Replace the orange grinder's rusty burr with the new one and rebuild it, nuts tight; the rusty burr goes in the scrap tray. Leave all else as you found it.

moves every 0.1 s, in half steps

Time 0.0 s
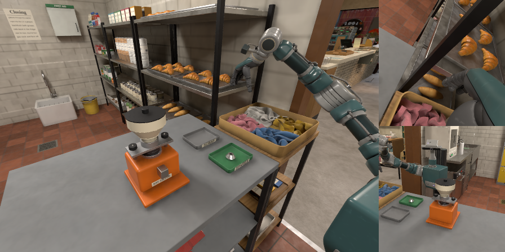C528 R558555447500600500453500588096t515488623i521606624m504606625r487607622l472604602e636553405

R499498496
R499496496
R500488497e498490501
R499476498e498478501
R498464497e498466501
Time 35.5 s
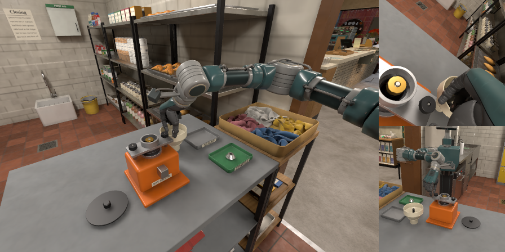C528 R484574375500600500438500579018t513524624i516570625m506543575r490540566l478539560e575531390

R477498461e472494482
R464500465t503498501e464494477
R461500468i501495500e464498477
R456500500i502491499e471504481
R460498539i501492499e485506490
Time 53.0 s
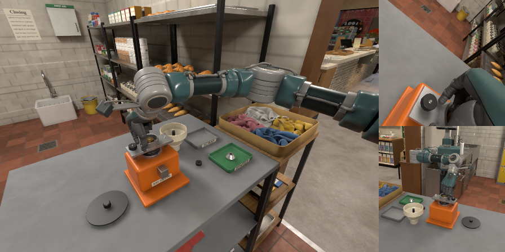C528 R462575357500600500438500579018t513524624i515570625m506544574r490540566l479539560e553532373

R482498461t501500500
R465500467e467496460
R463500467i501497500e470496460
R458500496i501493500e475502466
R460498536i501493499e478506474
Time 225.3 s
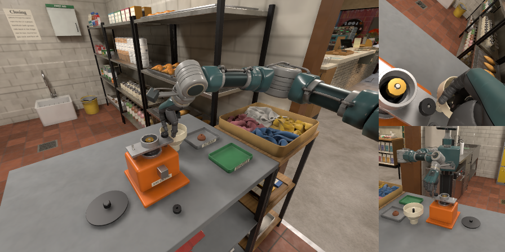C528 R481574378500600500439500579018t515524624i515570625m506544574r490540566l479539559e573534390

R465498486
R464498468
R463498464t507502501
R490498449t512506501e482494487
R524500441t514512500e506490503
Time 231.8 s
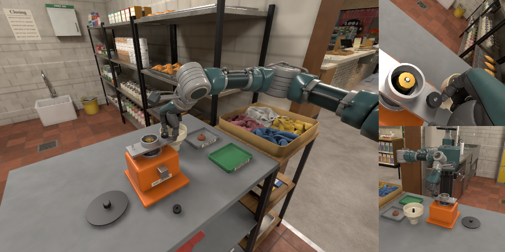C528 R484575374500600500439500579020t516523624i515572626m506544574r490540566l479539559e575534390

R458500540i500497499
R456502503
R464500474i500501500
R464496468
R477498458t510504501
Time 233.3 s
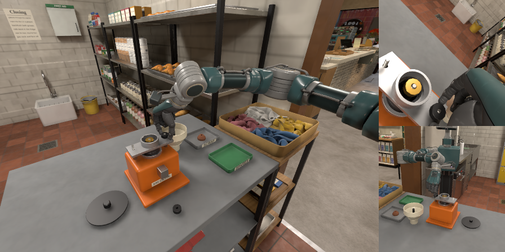C528 R478575373501600500422501563018t515523624i515569625m506544574r490540566l479539559e574536390

R503498500501486501500i500501500
hold
hold
R500500497500500500500t500504500i500495500
R500500497
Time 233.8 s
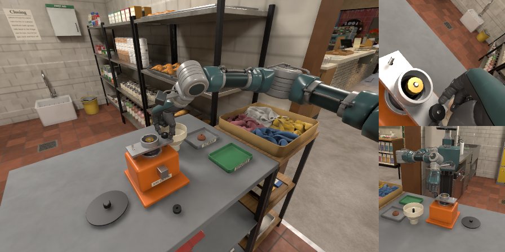C528 R478575374500600500418500558018t515524624i515570625m506544574r490540566l479539559e576535391

Rt500504500i500495500
Rt500504500i500495500
Rt500504500
Rt501506499i501493498m500500499
Rt501514496i502485495m500500497r500500497l500500498
Rt502519493i503480492
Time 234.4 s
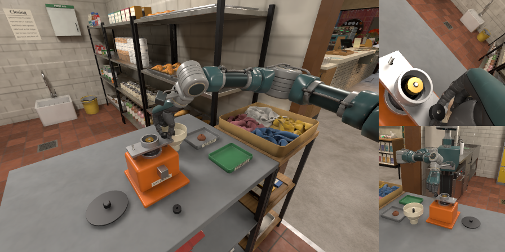C528 R478575374500600500418500558010t515529624i515564625m506544572r490540564l479539558e576535391

R502498496500520500500t502519493i503481493m500500497r500500497l501500497
R502498496500558500500t502521493i504479493m500500497r500500497
R502498496500584500500m500500497l501500498
R499498496500594500500m500500497r500500497l500500498
R500498497501576499500e442494456
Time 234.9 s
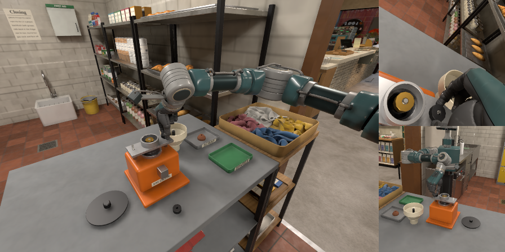C528 R478575373500600499465501594010t512529624i517563626m506544568r491540560l479539555e566534384

R502498496501538499500t505520494i501481493m500500497r500500497l500500498
Rt507519494i501482493m500500497l500501498
Rt507518495i501483494m500500497r499501498l500501498
Rt505517495i502484494m500500497
Rm500501498l500501499
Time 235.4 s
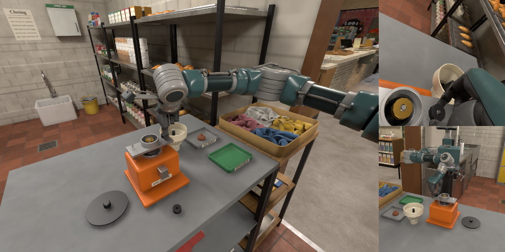C528 R478575374500600500474500597010t515528624i515563625m506544564r490541557l479541552e562534382

Ri503484495r500501499l500501499
R499498496t503519494i503482494
R497498494t503521493i503481493r500501499
Ri503480493r500502499
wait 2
Rt502511497i502489497
Rt500499500i500499500r500499500
Ri500501500
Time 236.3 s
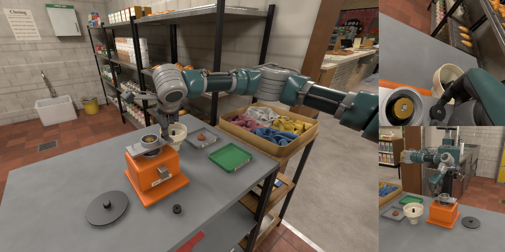C528 R478575373501600500474500597012t514528624i515565626m506545563r490542556l478541551e562534381

Rt500498500i500501500
Rt500498500i500501500
Rt500497500i500502500
Rt500494500i500508499m500498503r500499504l500499501
Rt501495500m500499504l500498505
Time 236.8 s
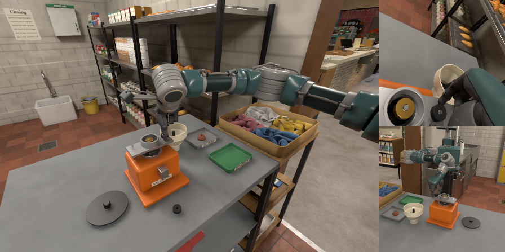C528 R478575373500600500474500597019t514523624i515571625m506544565r490541558l478541552e562534381

Ri500505500m500498508r500499507
Rm500500506l500499503
R501498499m500500506r500499504l501500502
Rr500500502
R500488497r500500502l501500502
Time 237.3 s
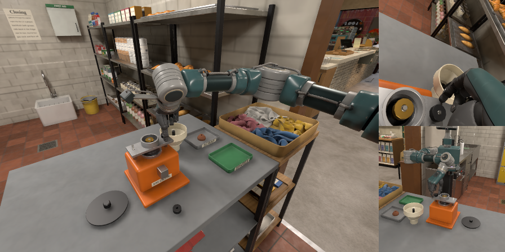C528 R478575373501600500474500597023t515521624i515574626m506543573r490540565l479539557e562534381

R502474496m500500501l500500502
R503466489
R505468479500496500500l500500502
R511482456500490500500
R520498431500486500500e500482497
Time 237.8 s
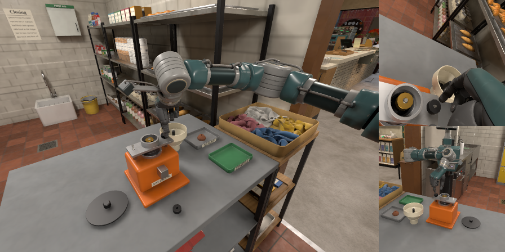C528 R480568367500600500470500595023t515521624i515574626m506543574r490540566l479539560e562531381

R525514413500484500500e502476496
R525526407500482500500e496484493
R525540407500482500500e489492488
R525548413500482500500e485500487
R523558420499482499500e483514488
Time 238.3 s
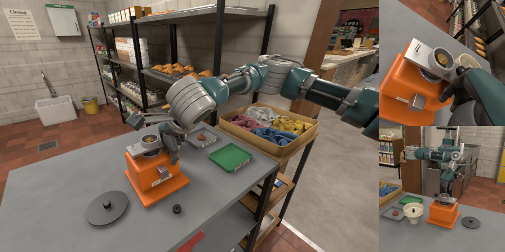C528 R487578344500600500455500589023t515521624i515574626m506543574r490540566l479539560e560527378

R520566425499482499500
R517574434500480500500
R515584447500480500500
R511584462500484500500
R506574480500488500500e493534496
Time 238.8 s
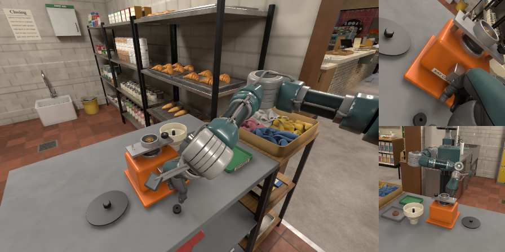C528 R490599330500600500441500581023t515521624i515574626m506543574r490540566l479539560e555537376

R503550492500492500500
R502520496
hold
hold
R500510500
R499522501
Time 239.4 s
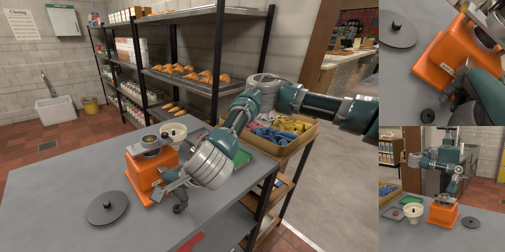C528 R491604330500600500439500579023t515521624i515574626m506543574r490540566l479539560e555540376

R499532501
R500534497
R500530497
R500522497
R501510499
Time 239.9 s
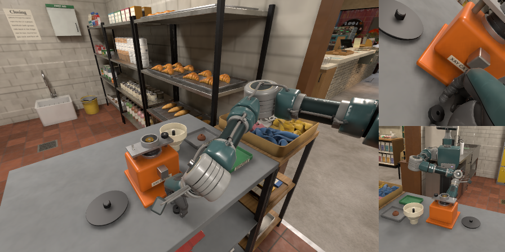C528 R490612330501600500439500579023t515521624i515574626m506543574r490540566l479539560e555545375

hold
hold
R500500497t500501501i500496500
Rt500507501i500491500
Rt500502500i500496499
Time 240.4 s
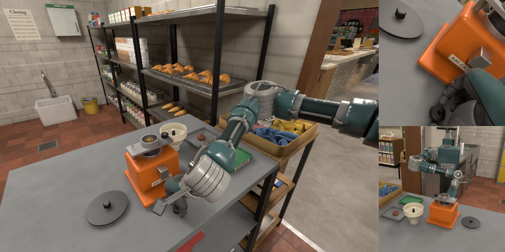C528 R490612331500600500439500579017t515524625i515569626m506543574r490540566l479539560e555545375

Rt500507499i500493499l500500499
Rt500502500i500497500
Rt500504500i500497500
Rt500503500i500497500
Rt500501500i500498500
Rt500507498i501492498m500500499r500500499
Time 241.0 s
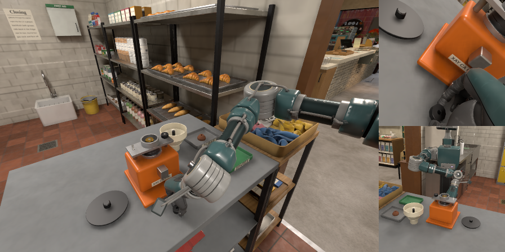C528 R490612330500600500439500579012t515527625i515565626m506543574r490540566l479539559e555545375

Rt501514496i502486496m500500497r500500497l501500497
Rt501517495i502483495
Rm500500497r500500497
Rm500500497r500500497l500500498
Rt502517495i503484494m500500497l500500498
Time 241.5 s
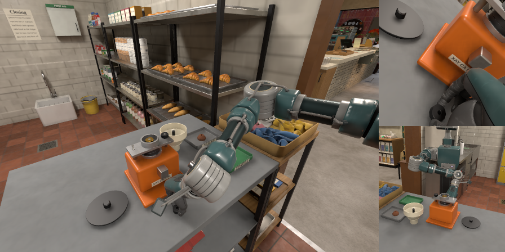C528 R490612330500600500439500579010t515529624i515563625m506543569r491540561l479539555e555545375

Rm500500497r500500497l500501498
hold
Ri502484495m500500497r500501497l500501498
hold
R501500499
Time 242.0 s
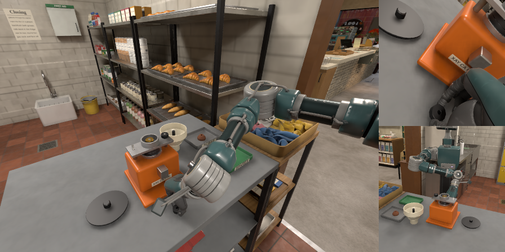C528 R490612331500600500439500579010t515529624i515563625m507543565r491541558l479541553e555545375

Rm500501498r499501499l500501498
hold
hold
R499474499m500501499r500501499
R496446501
R487418510e507450507
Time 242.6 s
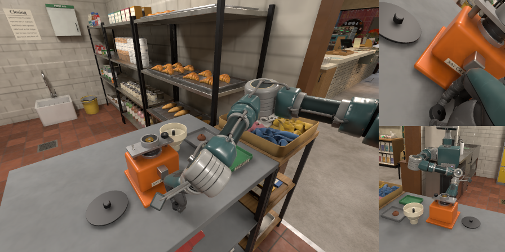C528 R490607331500600500439500579010t515529624i515563625m507545563r490542556l478542551e555543376

R476404518e507442504
R460402527e506446500
R450412534e504456496
R441414542
R435422545
